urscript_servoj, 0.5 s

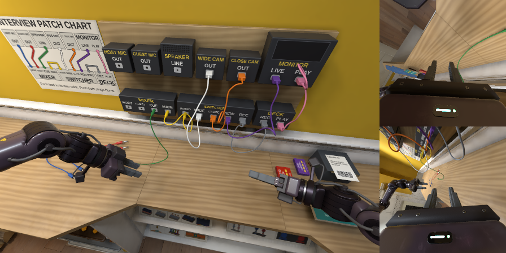R joints 22 101 -73 127 20 26 -63, 398 -223 175, 56 78 -28, 30 -51 -81, 30. L joints 86 71 -100 113 -47 16 -111, 455 173 138, 12 -60 -79, 92 37 -14, 31. Torso joints 741. Base. Head -2 44. Camera 136 -4 656, 72 -3 -70, -4 -100 0
servoj([0.3826, 1.7708, -1.2786, 2.2126, 0.3530, 0.4542, -1.0997]) # right
rq_move(186) # right
servoj([1.5032, 1.2443, -1.7467, 1.9728, -0.8230, 0.2859, -1.9421]) # left
rq_move(184) # left
set_torso([0.741])
set_base([0.000, 0.000, 0.0000])
set_head([-0.0417, 0.7677])

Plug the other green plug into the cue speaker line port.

servoj([0.3976, 1.6765, -1.1379, 2.2748, 0.0224, 0.2811, -1.3712]) # right
rq_move(193) # right
set_base([0.000, 0.000, 0.0002])
